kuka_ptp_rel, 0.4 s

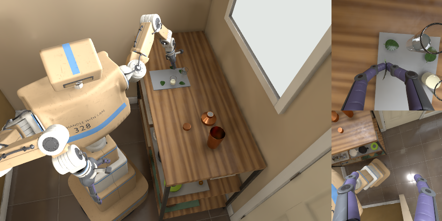R joints 134 23 -94 90 -84 40 -149, 385 -126 1271, 11 28 -95, 70 -71 -13, 126, tips 0 -74 146, 0 74 147. L joints 58 133 -134 85 -8 19 -147, -138 728 928, 10 23 -97, 93 -38 0, 0, tips 0 4 144, 0 -8 145. Torso joints 578. Base. Camera 747 -218 2182, -41 42 -81, 65 76 7

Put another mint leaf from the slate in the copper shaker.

R: PTP_REL {A1 -0.04, A2 -0.08, A3 0.02, A4 0.01, A5 0.04, A6 -0.05, A7 0.09}
L: PTP_REL {A1 -17.75, A2 7.87, A3 17.33, A4 19.31, A5 -1.28, A6 -4.85, A7 6.71}
